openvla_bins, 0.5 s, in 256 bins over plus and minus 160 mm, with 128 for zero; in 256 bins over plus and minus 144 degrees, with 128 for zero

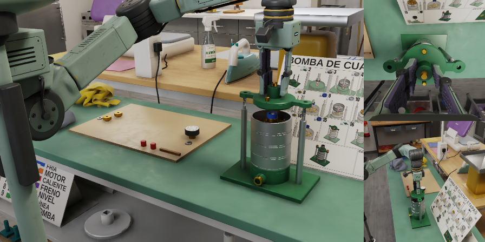R 213 -80 887, 4 93 35, 80 18 -57, 31. Base. Camera 495, -4 -93 -36

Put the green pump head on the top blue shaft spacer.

129 133 130 128 128 128 0 128 128 128
